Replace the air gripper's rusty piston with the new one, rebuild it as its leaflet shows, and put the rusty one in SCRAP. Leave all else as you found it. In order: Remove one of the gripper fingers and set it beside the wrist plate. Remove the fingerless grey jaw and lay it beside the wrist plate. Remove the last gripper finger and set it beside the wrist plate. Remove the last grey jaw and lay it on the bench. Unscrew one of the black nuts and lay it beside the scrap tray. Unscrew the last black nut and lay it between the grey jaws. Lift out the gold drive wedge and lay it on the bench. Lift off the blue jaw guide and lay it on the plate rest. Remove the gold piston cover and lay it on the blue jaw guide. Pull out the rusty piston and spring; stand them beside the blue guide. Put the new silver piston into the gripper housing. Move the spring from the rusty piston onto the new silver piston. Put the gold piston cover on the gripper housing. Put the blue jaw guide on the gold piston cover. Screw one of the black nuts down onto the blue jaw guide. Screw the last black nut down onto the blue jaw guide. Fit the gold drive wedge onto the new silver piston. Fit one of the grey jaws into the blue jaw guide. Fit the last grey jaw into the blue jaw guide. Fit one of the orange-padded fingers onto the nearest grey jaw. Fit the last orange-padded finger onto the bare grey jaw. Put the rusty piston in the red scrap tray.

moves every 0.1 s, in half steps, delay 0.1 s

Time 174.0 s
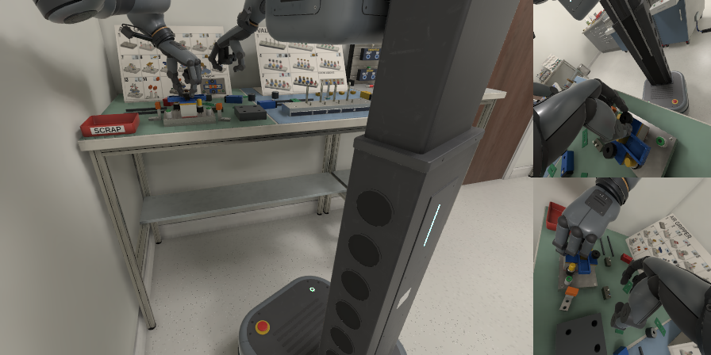C528 R471528481499600500408499540021t517521608i526572609m506544575r487540567e566435498 L443537454501600501405500530011t517473623i525435625m506456575r487460567e424484377

L497500499498438501500t500489497i499510497m500500497r500500497e488500451
L497500497498406501500t501486497i499514496
L496498495501396502500m500500497r500500497
L498498496501396502500t504487497i499513496m500500497r500500497
L498498496500396500500i499514496m500500497r500500497
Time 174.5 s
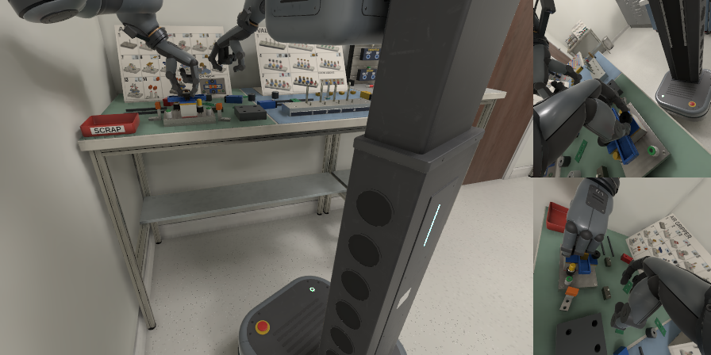C528 R471528481499600500408499540021t517521608i526572609m506544575r487540567e566435498 L443537453499600500406499467007t514470623i525435625m506456571r487460563e421484358

L498500496500396500500m500500497r500500497
L498500494500398500500t505488497m500500497r500500497
L500500496500400500500e519518436
L502500495501402502500t504489497m500500497r500499498
L502500495503416501500
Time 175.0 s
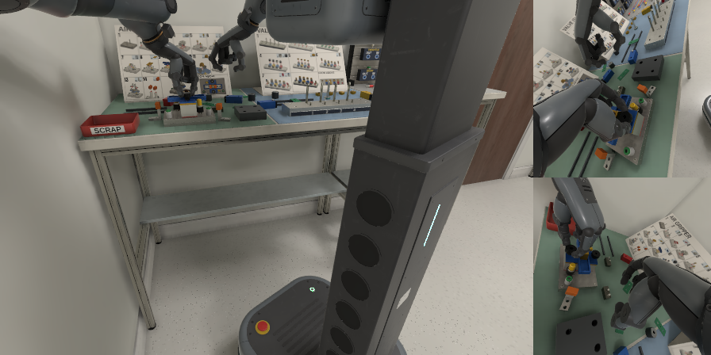C528 R471528481499600500408499540021t517521608i526572609m506544575r487540567e566435498 L442537453500600499470499405007t515469623i525435625m506456567r487460559e424485341

L501500497503452501500
Lt504489497m500499498r500499499
hold
hold
Lt502493498i499509497
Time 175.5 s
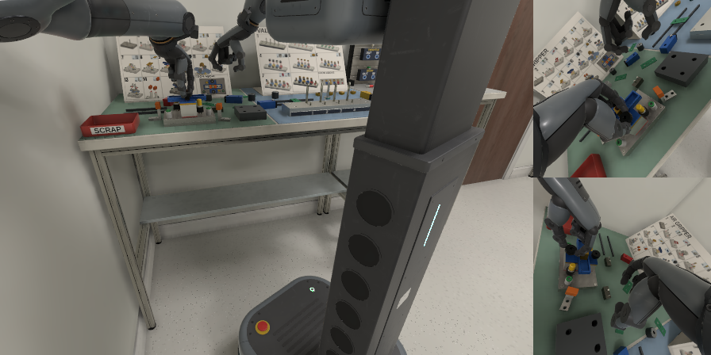C528 R471528481499600500408499540021t517521608i526572609m506544575r487540567e566435498 L442537453500600500500500400008t516469623i525435625m506455564r487458557e426489339

L501500497500506500500t500499500i500502500m500500501
L502500499500540500500t500501500i500499500
L500500500498578501500t500502500i500499500e479462522
L498500501500594500500t500502500i500499500
L499498503501598497500t500503500i500499500
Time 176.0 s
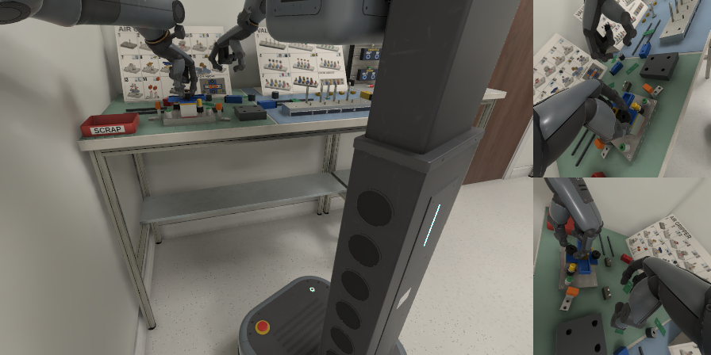C528 R471528481499600500408499540021t517521608i526572609m506544575r487540567e566435498 L442538452499600500455499411012t515471623i525432626m506455564r487458557e423483343

L500498506501602497500t500503500i500498499
L502496506501606497500i500498499
L504496505501606497500t500502500i500499500m500501500r500501501
L503498503499604498500t502499500i500501500m500501511r500502509
L503498503500606500500t502496500i500505500
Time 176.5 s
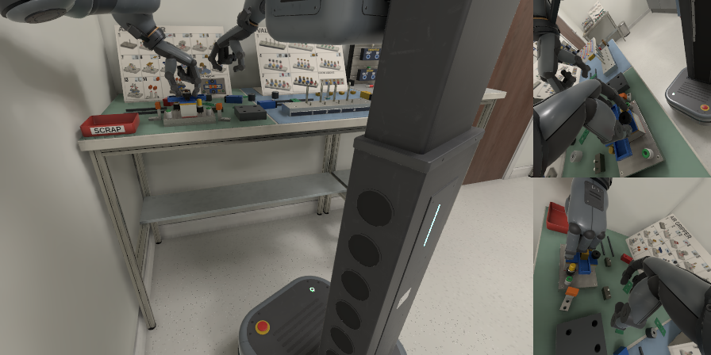C528 R471528481499600500408499540021t517521608i526572609m506544575r487540567e566435498 L443538453500600500401500484015t516474623i526430625m506456567r487460560e422484365

L505498502500604500500i499506500m500500508r500500507
L503498501500570500500
Lt500502500i500505500
L499498498498472501500t500497499i500505498
L499500498498424501500t500491498i499509497m500500497r500500497
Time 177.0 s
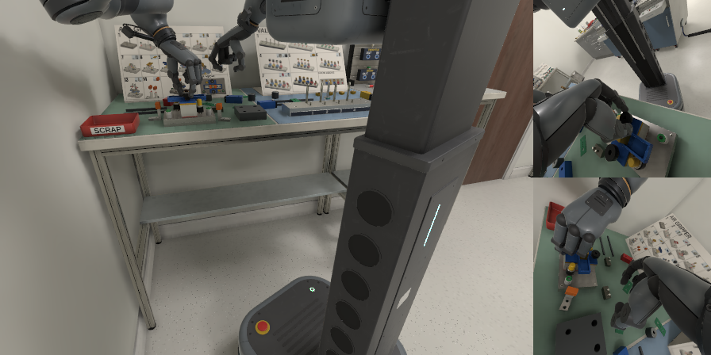C528 R471528481499600500408499540021t517521608i526572609m506544575r487540567e566435498 L443537454500600500403500526011t517473623i525435625m506456575r487460567e424484376

L497500497498402501500t500488497i499509496e485498411
L497498497500396500500t501488497i499510497m500500497r500500497
L497498499500394500500t503488497i499512496m500500497r500500497
L497498499500394500500i499513496m500500497r500500497
L498498496501396502500m500500497r500500497
